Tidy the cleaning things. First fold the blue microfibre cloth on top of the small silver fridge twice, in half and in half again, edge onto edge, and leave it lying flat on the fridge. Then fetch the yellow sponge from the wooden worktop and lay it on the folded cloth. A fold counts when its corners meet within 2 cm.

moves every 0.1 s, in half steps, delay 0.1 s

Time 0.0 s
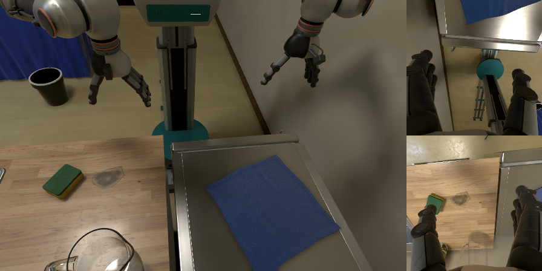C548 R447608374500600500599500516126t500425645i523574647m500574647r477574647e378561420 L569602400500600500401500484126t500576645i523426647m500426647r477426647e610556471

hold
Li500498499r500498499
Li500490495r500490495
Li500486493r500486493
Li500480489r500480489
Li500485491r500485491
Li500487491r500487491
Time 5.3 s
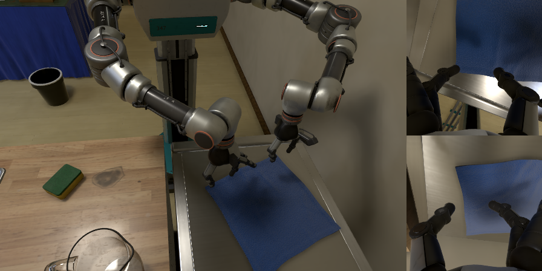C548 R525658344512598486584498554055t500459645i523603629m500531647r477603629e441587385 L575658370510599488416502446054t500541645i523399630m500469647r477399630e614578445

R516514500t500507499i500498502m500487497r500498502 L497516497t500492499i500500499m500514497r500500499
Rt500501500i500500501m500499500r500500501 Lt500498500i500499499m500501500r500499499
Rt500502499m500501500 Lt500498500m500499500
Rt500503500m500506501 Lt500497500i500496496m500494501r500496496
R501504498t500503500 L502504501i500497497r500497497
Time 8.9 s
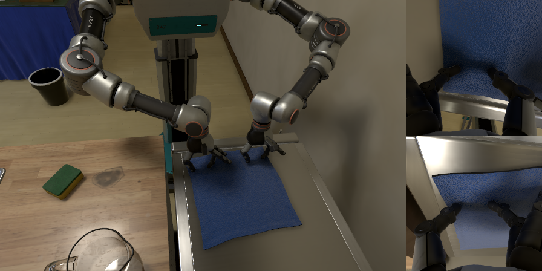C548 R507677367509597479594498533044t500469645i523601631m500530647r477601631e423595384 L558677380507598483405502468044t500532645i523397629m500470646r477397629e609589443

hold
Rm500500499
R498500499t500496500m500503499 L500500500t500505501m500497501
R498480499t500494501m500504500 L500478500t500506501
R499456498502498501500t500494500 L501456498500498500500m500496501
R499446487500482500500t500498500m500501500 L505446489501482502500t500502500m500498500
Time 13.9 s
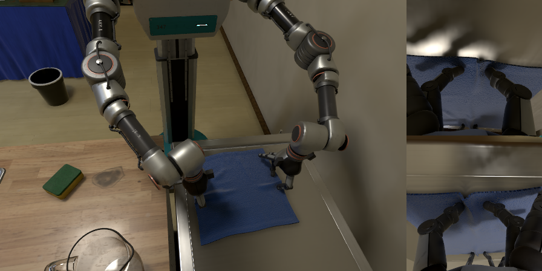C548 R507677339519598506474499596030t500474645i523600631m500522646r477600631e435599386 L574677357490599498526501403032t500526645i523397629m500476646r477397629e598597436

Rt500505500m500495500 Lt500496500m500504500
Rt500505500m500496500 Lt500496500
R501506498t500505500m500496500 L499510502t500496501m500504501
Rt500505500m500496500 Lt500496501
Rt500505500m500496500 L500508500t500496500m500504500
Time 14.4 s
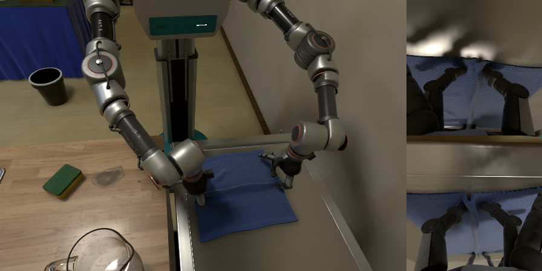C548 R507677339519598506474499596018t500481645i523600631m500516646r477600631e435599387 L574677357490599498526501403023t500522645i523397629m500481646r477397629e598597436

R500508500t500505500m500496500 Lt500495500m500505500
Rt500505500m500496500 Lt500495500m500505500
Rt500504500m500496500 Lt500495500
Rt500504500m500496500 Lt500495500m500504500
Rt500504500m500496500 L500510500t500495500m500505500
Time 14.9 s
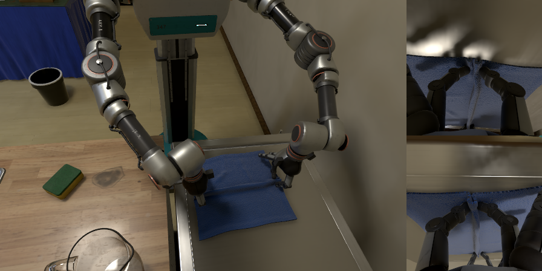C548 R507677339519598507474499596007t500487645i523600631m500511646r477600631e435599387 L574677357490599498526501403012t500517645i523397629m500486646r477397629e598597436

Rt500505500m500495500 Lt500495500
Rt500501499m500498499 Lt500496500m500505500
Rt500507497i500501499m500489495r500501499 L502512501t500495500m500505500
Rt500514494i500498502m500480490r500498502 Lt500498499m500504499
Rt500517492i500494505m500475487r500494505 L502510501t500491496i500504504m500513494r500504504
Ri500493505r500493505 Lt500485493i500506505m500522489r500506505
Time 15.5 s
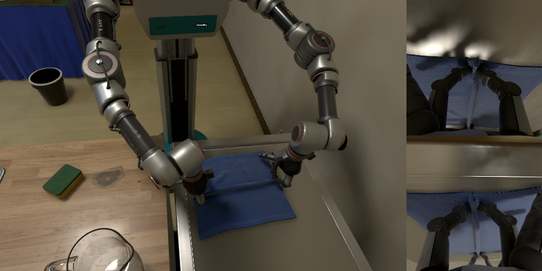C548 R507677339519598507474498596003t500489645i523599633m500509646r477599633e435599387 L574677357490599498526501403005t500512645i523397629m500490647r477397629e598597435

Ri500493505r500493505 Lt500483492i500506505m500524487r500506505
Ri500495504r500495504 Li500506505r500506505
Ri500493504r500493504 Li500506505r500506505
Ri500494504r500494504 Li500506505r500506505
Li500506504m500523488r500506504
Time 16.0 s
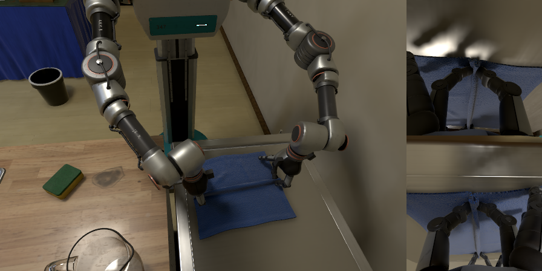C548 R507677339519598507474498596002t500489644i523588640m500509646r477588640e435599387 L574677357490599498526501403003t500511645i523406636m500491646r477406636e598597435

Ri500496502r500496502
R501504498i500498501r500498501 L502506501i500503502r500503502
R503488497i500498501r500498501 L504490501i500504502r500504502
R505466495i500497501r500498501 L507468498
R510442494 L510442492i500503502r500503502
R515426491i500497501r500498501 L515426491i500504502r500504502
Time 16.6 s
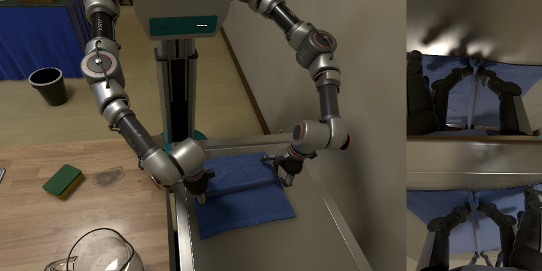C548 R507674338518598507474498596002t500489644i523583643m500509646r477583643e434597386 L575674357490599499526501403003t500511645i523414642m500491646r477414642e599595436

R519418484496500499500i500496501r500498501 L519420484496500499500
R523420477492498498500 L523420477492500498500i500502501r500502501
R525424469486498496500i500498501 L525424469488500497500i500502501r500502501
R526428463483500495500r500499500 L526428463483500495500i500502501r500502501
R524436463481500495500 L524436463479500494500
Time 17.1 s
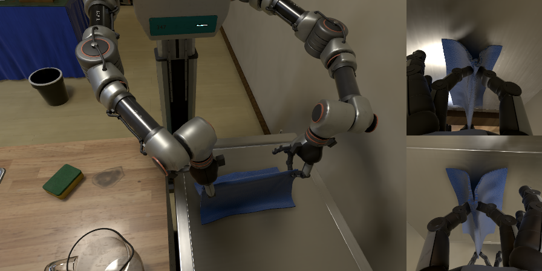C548 R513653333520598501473505596002t500489644i523578645m500509646r477581644e437585383 L581653351491599493526495403003t500512645i523418643m500491646r477418643e603584436

R524446465479500494500r500498500 L524446465479500494500
R518460470483500495500r500497501 L520460470483500495500i500501500r500501500
R512476478488500497500r500498501 L512474478488500497500
R507488487 L505488487i500502500r500502500
L503498497498498499500i500502501r500502501
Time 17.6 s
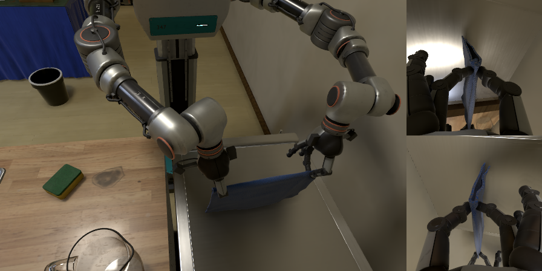C548 R519639324524596485473521594002t500489645i523578645m500509646r477578645e439578383 L586639342496597477525478406003t500512645i523420644m500491646r477420644e605578437

R500500500498500499500
hold
hold
hold
hold
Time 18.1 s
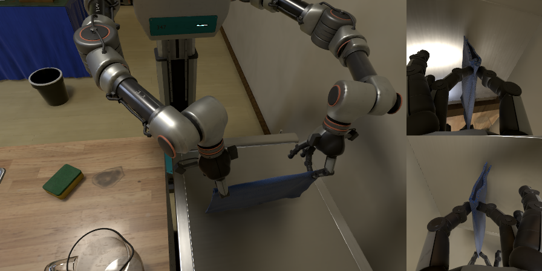C548 R519639323524596484474522594002t500489645i523578645m500509646r477578645e439578383 L587639342496597476526478406003t500512645i523422645m500491646r477422645e606578437

hold
hold
hold
hold
hold
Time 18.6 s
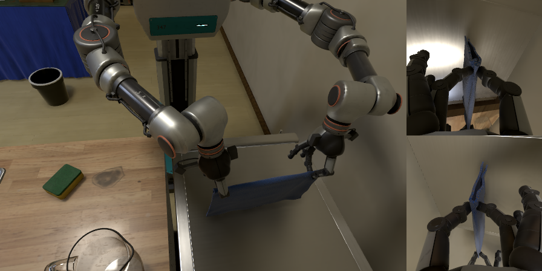C548 R519639323524596484474522594002t500489645i523578645m500509646r477578645e439578383 L587639342496597476526478406003t500512645i523422645m500491646r477422645e606578437

hold
hold
hold
hold
hold
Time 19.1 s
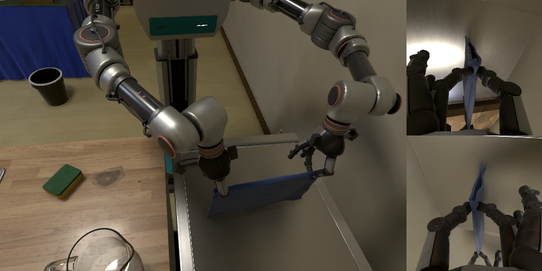C548 R519639323524596484474522594002t500489645i523578645m500509646r477578645e439578383 L587639342496597476526478406003t500512645i523422645m500491646r477422645e606578437

hold
hold
hold
hold
hold
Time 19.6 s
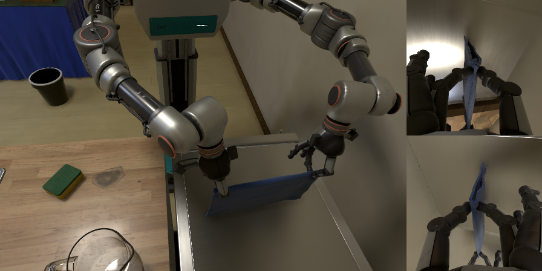C548 R519639323524596484474522594002t500489645i523578645m500509646r477578645e439578383 L587639342496597476526478406003t500512645i523422645m500491646r477422645e606578437

hold
hold
hold
hold
hold
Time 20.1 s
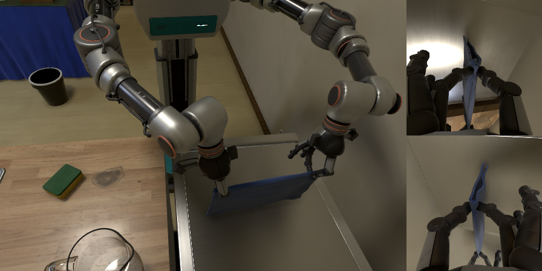C548 R519639323524596484474522594002t500489645i523578645m500509646r477578645e439578383 L587639342496597476526478406003t500512645i523422645m500491646r477422645e606578437

R496516514500502500500 L495514513498502499500
R490532530 L491528529
R484528554506500502500 L484528552506502502500
R481518574512500501500 L481520574514500504500
R478524583516500502500 L480524584515500504500
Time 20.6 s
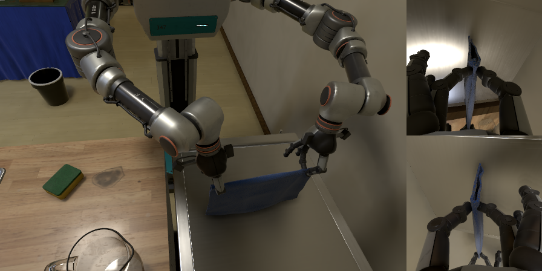C548 R517644330524596485474521594002t500489645i523578645m500509646r477578645e432580382 L584644348496597477525479405003t500512645i523422645m500491646r477422645e610580441

R478532583517500505500 L478532583515500504500
R480546577515500504500 L480546575515500504500
R482556570514500504500 L484556570514500504500
R483564564514500504500 L483564566513500505500
R484566562512498503500 L484566560511500505500
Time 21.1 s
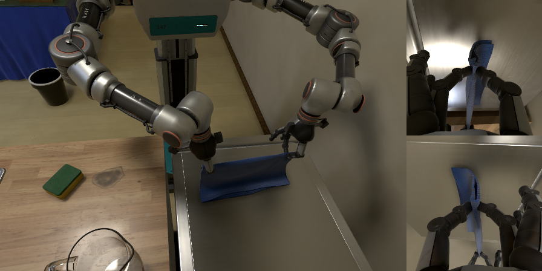C548 R511654352521598498474508596002t500489645i523578645m500509646r477578645e422585381 L579654370493599490526492404003t500512645i523422645m500491646r477422645e617584451

R485566556510498503500 L486566554510500503500
R488562546508500502500 L489562549508500502500
R491550533506500502500 L491550535
R494534521504500501500 L494534521504500501500
R497516512 L497518510
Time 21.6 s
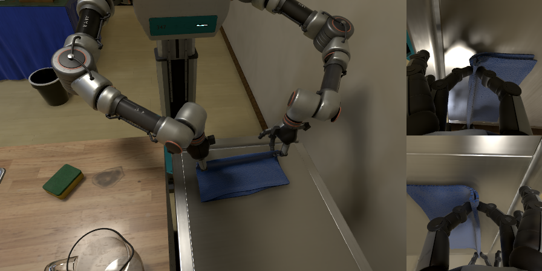C548 R507671366519598506474499596002t500489645i523578645m500509646r477578645e418595383 L575671384490599497526500403003t500512645i523422645m500491646r477422645e619592456

hold
R500500500
hold
Rt500515493m500477488 Lt500484493
R500500500t500505497i500507497m500488494r500507497 L499500502t500494496i500493497m500511494r500493497
R499500502t500486501i500514492m500511500r500516491 L499500504t500513500i500486492m500489500r500486492e502494501
R498500506t500473500i500518489m500527500r500519489 L500500506t500526500i500478486m500473501r500478486e504490501
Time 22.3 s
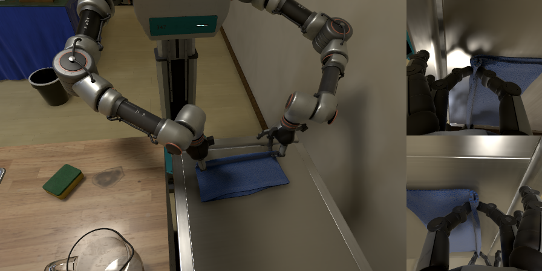C548 R507674368519598507474498596003t500489645i523579645m500509646r477579645e418596384 L574674386490599498526501403003t500512645i523421645m500491646r477421645e619593456

R498500508t500471500i500516490m500531500r500516489 L498498506t500528500m500470501e503496503
R497498510t500480499i500513490m500522500r500511491 L497498510t500520500i500489491m500479500r500489491
R497494512t500491500m500509500 L497496512t500510500i500495496m500491500r500495496
R495490511t500497500 L498490514i500496496m500498500r500496496
R495482511r500502498 L496480514t500501500i500497497r500497497
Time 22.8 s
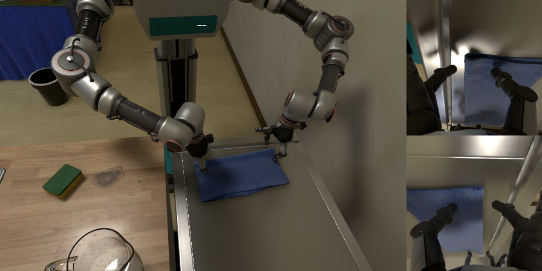C548 R506673370519598506474499596060t500461645i523601630m500538646r477601631e417596384 L574673388490599498526501403058t500539645i523401632m500462647r477401632e620592458

R497464512 L497464510i500496497r500496497
R502450509500504500500 L495452503500504500500
R517458506501520498500 L485458488499524498500i500497497r500497497
R533472507499538496500 L473470468499544496500i500499499r500499499
R542484507499548496500 L467484458499552496500
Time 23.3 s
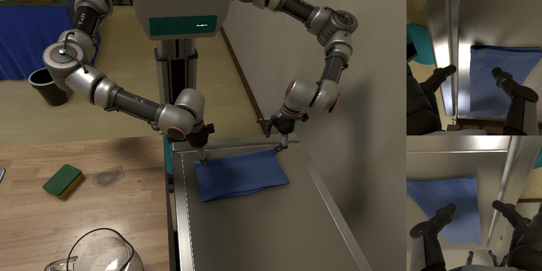C548 R507663373520598505481499598061t500460645i523603629m500538646r477602629e415591382 L572664389491600498518500402060t500539645i523397629m500462647r477397629e621587458

R544492505499550496500 L466490454497554495500
R546496506497552495500 L466496454497556495500
R546496508497552495500 L466496456497556495500
R545498510497552495500e545490501 L466496454497556495500
R546498508497552495500 L467498452497556495500
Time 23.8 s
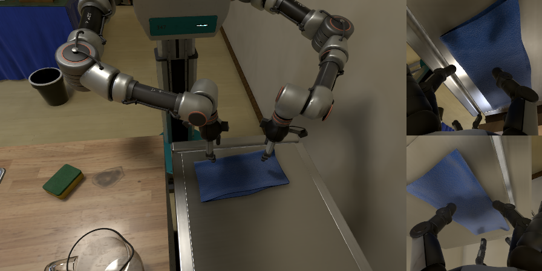C548 R520661374523597492529501596061t500460645i523603629m500538646r477602629e424590382 L563661377495600501466499406060t500539645i523397629m500462647r477397629e611587444

R546500506497552495500 L469500451497556495500
R546498506497550495500 L469500451495556495500
R546498508497550495500 L469500451495556495500
R546500508497552495500 L469498451495556495500
R542500505497548495500 L471498453497552495500
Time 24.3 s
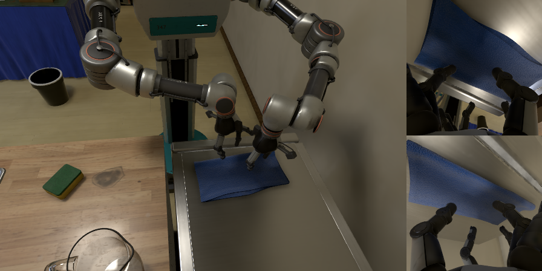C548 R533661376520596479571500570061t500460645i523603629m500538646r477603629e439589385 L554661363500600500421499438060t500539645i523397629m500462647r477397629e598586432

R538500506497542495500 L474500456497546495500
R530500506499532496500 L480500466497536497500
R520500503499522498500 L487500478497524497500
R510500501 L492500490499512498500
R504500501500502500500 L497500497
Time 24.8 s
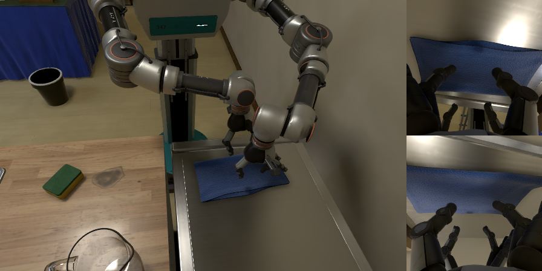C548 R542661377514595471591498541061t500460645i523603629m500538646r477603629e452590389 L548660352503600497404502473060t500539645i523397629m500462647r477397629e586586425

hold
hold
R499516502 L499518504
R498536501 L498536506
R498548499 L498548506501500502500
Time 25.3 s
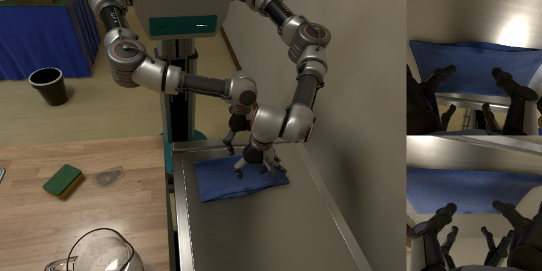C548 R542662378514595471592498540061t500460645i523603629m500538646r477603629e452590389 L548662352503600497403502474060t500540645i523397629m500462647r477397629e586587425

R500552500 L499554504
R500548500501500498500 L499550502
R499538502 L500538500
R498528499 L500526500
R500518500 L500518500
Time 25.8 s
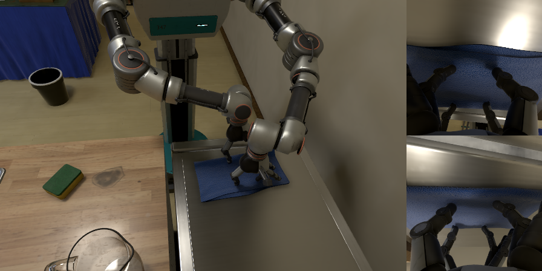C548 R542675378515595471592498540061t500460645i523603629m500538646r477603629e453598392 L548675353502600498403501474060t500540645i523397629m500462647r477397629e583594425

R499510502
L500506500
hold
Lt500501500
hold
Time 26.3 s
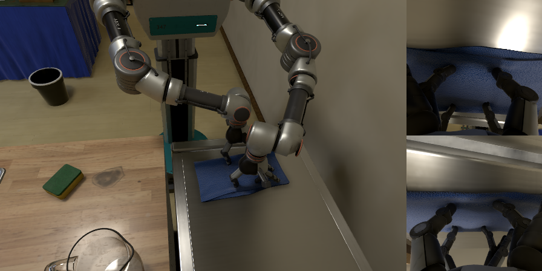C548 R542677378515594471592498540061t500460645i523603629m500538646r477603629e453599392 L547677353502600497403501474059t500539645i523397629m500462647r477397629e582595425

R501506498m500499500 L502506501
Rt500503500m500497500 Lt500498500m500503500
Rt500505500m500495500 L500508500t500495500m500505500
R501508498
Rt500505500m500495500 L502508501t500495500m500505500
Rt500505500m500495500 Lt500495500m500505500
R501508498m500495500 L502510499m500505500
Rt500505500m500495500 L502510499t500495500m500505500
Rt500505500m500495500 Lm500505500
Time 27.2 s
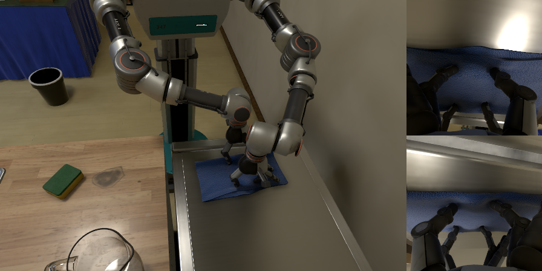C548 R542677378515594471592498540052t500463645i523603629m500533646r477603629e454599393 L547677353502600497403501475051t500535645i523397629m500466646r477397629e582595425

R501510498t500505500m500495500 Lt500495500m500505500
Rt500505500m500495500 Lm500505500
Rt500505500m500495500 Lt500495500
Rt500505500m500495500 Lm500505500
Rt500505500m500495500 Lt500495500
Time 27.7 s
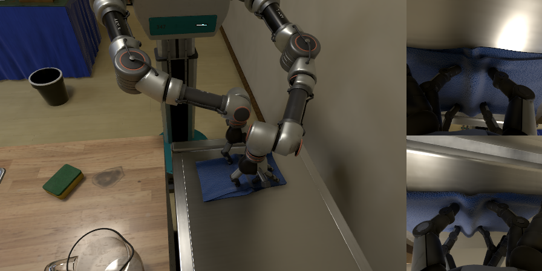C548 R542677378515594470592498540044t500466645i523603629m500527646r477603629e454599393 L547677353502600497403501475043t500532645i523397629m500471646r477397629e582595425

Rt500505500m500495500 Lm500504500
Rt500505500m500495500 Lt500495500m500504500
Rt500505500m500495500 Lm500504500
Rt500505500m500496500 Lt500496500m500504500
Rt500505500m500496500 Lt500496500m500504500
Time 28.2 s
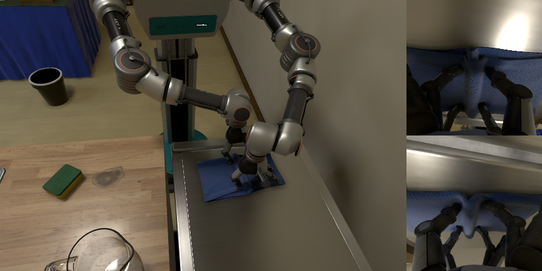C548 R542677378515594470592498540035t500469645i523603629m500521646r477603629e454599393 L547677353502600497403501475034t500528645i523397629m500476646r477397629e582595425

Rt500505500m500496500 Lt500496500m500504500
Rt500505500m500496500 Lt500496500
Rt500505500m500496500 L504512499t500496501m500504501
Rt500505500m500496500 Lt500496501
Rt500505500m500496500 L504510499t500496500m500504500
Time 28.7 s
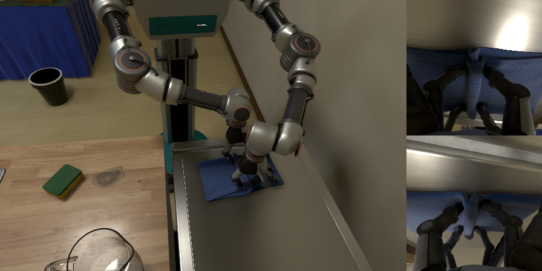C548 R542677378515594470592498540026t500473645i523603629m500517646r477603629e454599393 L547677353502600497403501475026t500524645i523397629m500480646r477397629e582595425

Rt500505500m500496500 Lt500495500m500505500
Rt500505500m500496500 Lt500495500m500505500
Rt500499500m500496500 L504510499t500495500
Rt500499500m500496500 Lt500495500m500504500
Rm500496500 Lt500495500m500504500
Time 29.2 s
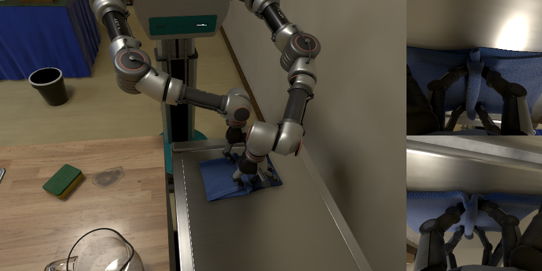C548 R542677378515594470592498540018t500477645i523603629m500512646r477603629e454599393 L547677353502600497403501475016t500519645i523397629m500485646r477397629e582595425

R501510496m500496500 Lt500499500m500505500
Rm500496500 Lt500501500m500505500
Rm500496500 L502510499m500505500
Rm500495500 Lt500499499m500502499
Rm500495500 Lt500492498i500503502m500510496r500503502
Rm500495500 Lt500486495i500506505m500519491r500506505
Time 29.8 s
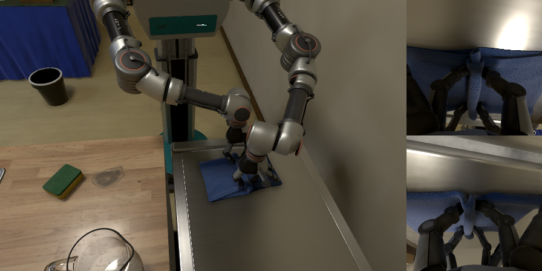C548 R542677378515594471592498540013t500476645i523603629m500506647r477603629e454599393 L547677353502600497403501474012t500518645i523397629m500488647r477397629e582595425

Rm500495500 Lt500483493i500506505m500523488r500506505
Rt500503500i500500501m500495498r500500501 Lt500485494i500506505r500506505
Rt500510498i500497503m500487493r500497503 Li500506505r500506505
Rt500516495i500494505m500479488r500494505 L503510497i500507505r500507505
Rt500517494i500492507m500478487r500494505 Li500507504r500507504
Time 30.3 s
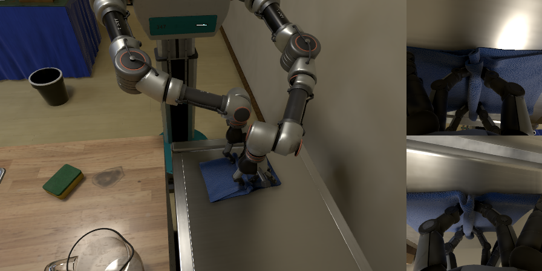C548 R542677378515594471592498540008t500477645i523601631m500502646r477601630e454599393 L547677353502600497403501475006t500515644i523406636m500491645r477406636e582595425

Ri500493506r500494505 Li500507504r500507504
Ri500495504r500494505 Li500507504r500507504
Ri500496503r500493505 Li500507504r500507504
Ri500497502r500493505 Li500507504r500507504
Rr500493504 Li500506503r500506503
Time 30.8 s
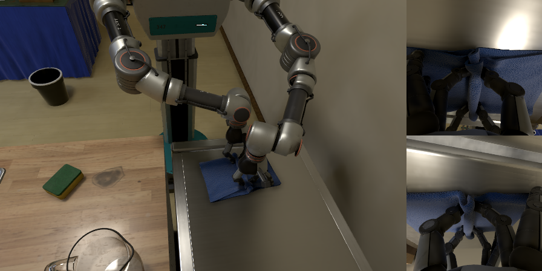C548 R542677378515594471592498540006t500478644i523591639m500502646r477592638e454599393 L547677353502600497403501475006t500515644i523417643m500491645r477417643e582595425

Rr500494504
Ri500499501r500495503
Ri500498501r500495502 Lr500502501
Ri500499501r500498501
R501506498r500497501 L504506499
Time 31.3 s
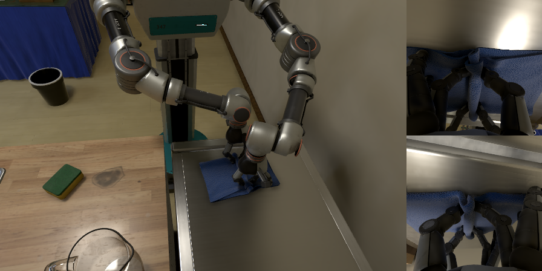C548 R542677378515594471592498540006t500478644i523587641m500502646r477583643e454599393 L547677353502600497403501475006t500515644i523421645m500491645r477421645e582595425

R502490499r500496502 L504490499
R504470499r500497501 L506470500
R508444502r500497501 L510444501i500501500
R515426506502500499500 L514424504501500498500
R525420507503500495500 L525420508502498494500
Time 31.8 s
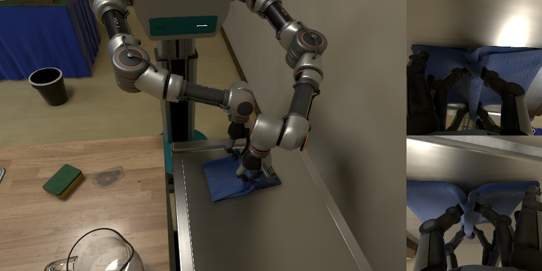C548 R543668377515595471592497540006t500478644i523587641m500501646r477579645e453595391 L549668353502600498403502474006t500515644i523422645m500491645r477422645e585591425

R533422509502500492500 L533422509503500490500
R539426508503502490500 L541424509505500489500
R545430510504502486500 L543430509505500487500
R546438512504500485500 L545438512504500485500
R545448512504500485500 L542446513504500485500
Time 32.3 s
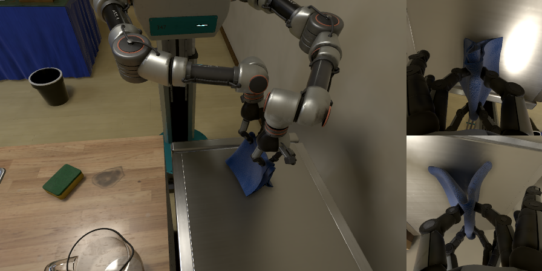C548 R554647380524594474591487539006t500478644i523587641m500502646r477578645e457586390 L559647356513599500404512474006t500514644i523422645m500491646r477422645e592578427

R535464509503500488500 L537462510505500489500
R525476507500500492500 L525476507504500491500
R514488502500500494500 L512488501
hold
L500502500
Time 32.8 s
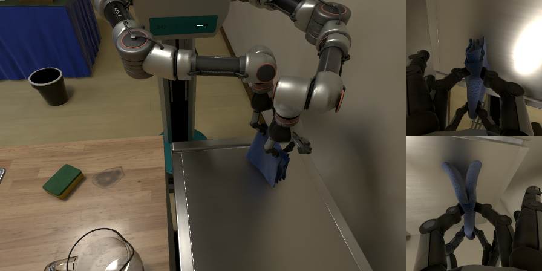C548 R561639382532592476590479539006t500479644i523587641m500502646r477578645e460584392 L567639358521598503406521474006t500514644i523422645m500490646r477422645e595571428

hold
hold
L500500500
hold
hold
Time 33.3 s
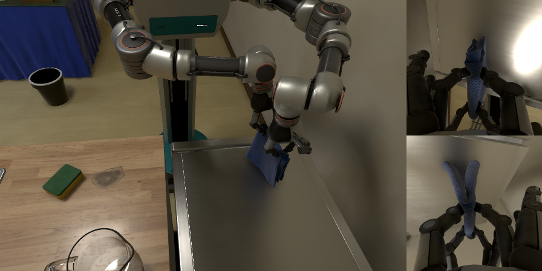C548 R561639382532592476590479539006t500479644i523587641m500502646r477578645e459584391 L567639358521598503406521474006t500514644i523422645m500490646r477422645e595572428

hold
hold
hold
hold
hold
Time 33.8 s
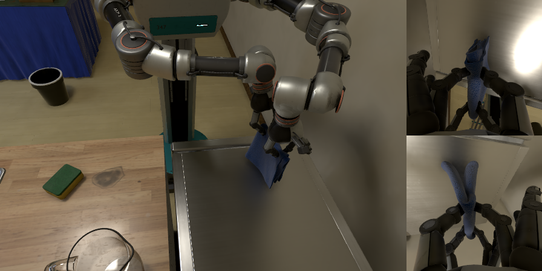C548 R561639382532592476590479539006t500479644i523587641m500502646r477578645e459584391 L567639358521598503406521475006t500514644i523422645m500490646r477422645e595572428

hold
hold
hold
hold
hold
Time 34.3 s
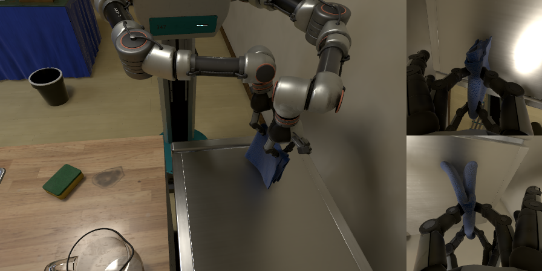C548 R561639382532592476590479539006t500479644i523587641m500502646r477578645e459584391 L567639358521598503406521475006t500514644i523422645m500490646r477422645e595572428

hold
hold
hold
hold
hold
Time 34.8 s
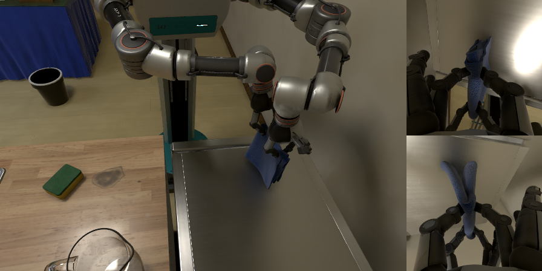C548 R561639382532592476590479539006t500479644i523587641m500502646r477578645e459584391 L567639358521598503406521475006t500514644i523422645m500490646r477422645e595572428

hold
hold
R484512498 L484512498
R468524496499500502500 L467522493500502500500
R449526491 L446526486499502502500
